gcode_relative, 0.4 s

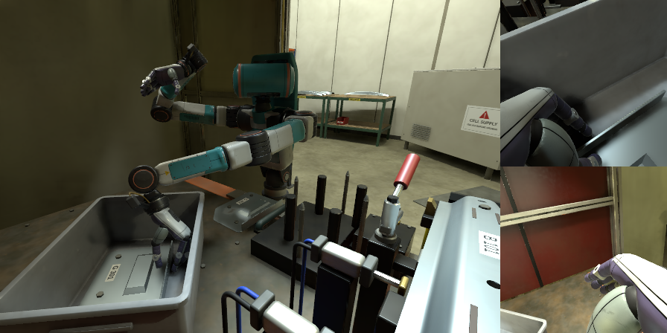R 518 -136 431, 56 50 -66, 73 -67 11, 93, tips 15 -10 122, 21 103 119, 4 105 123, -13 105 119, -28 102 98. L 750 202 29, 42 7 -91, 65 -72 25, 24, tips 16 -28 122, 21 -67 123, 4 -67 123, -12 -67 119, -27 -68 108. Camera 1002 696 468, -71 -62 -33, -65 76 -1

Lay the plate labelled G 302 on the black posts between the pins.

T2 G91 G1 X-0.4 Y0.6 Z5.1 A0.0 B0.0 C0.0 S24.2
T2 M100 (thumb) -1.0 -0.7 0.3
T2 M100 (ring) 0.0 -2.2 1.1
T2 M100 (little) 0.1 -1.0 0.6
